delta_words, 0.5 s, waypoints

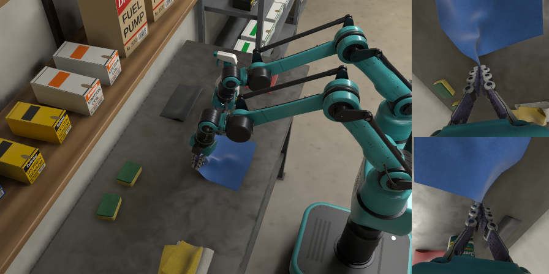R 14 1300 1234, -20 98 7, -97 -21 12, 2. L -63 1298 1016, -20 98 7, 81 21 -55, 2. Camera 1399, -2 75 66, 100 2 0

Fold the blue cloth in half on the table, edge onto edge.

R right 87 down 12 near 25 tipnear 3 cw 14 tipleft 1 close 1 L right 96 down 14 near 27 tipaway 3 ccw 13 tipright 1 close 2
